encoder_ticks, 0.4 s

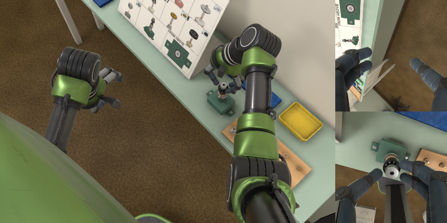R joints -20 24 67 38 -80 105, 578 25 1002, -1 -2 -100, 3 -100 2, 26, tips 0 -22 145, 12 21 147, -12 21 146. L joints 12 -20 124 -8 -108 -17, 393 298 1046, 57 7 -82, -82 10 -56, 60, tips 0 39 146, 12 -38 146, -12 -38 146. Torso joints 845. Base. Camera 71 -118 1867, 36 26 -89, 47 -88 -6
1824,2322,2808,2476,1142,3242,26,0,-22,145,12,21,147,-12,21,146,2189,1821,3462,1952,819,1857,60,0,39,146,12,-38,146,-12,-38,146,845,0,0,2048

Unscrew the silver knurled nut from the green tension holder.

1768,2235,2934,2173,1412,3895,17,0,-17,145,12,16,147,-12,17,146,2189,1822,3461,1952,819,1858,60,0,40,146,12,-39,147,-12,-39,147,845,0,0,2048
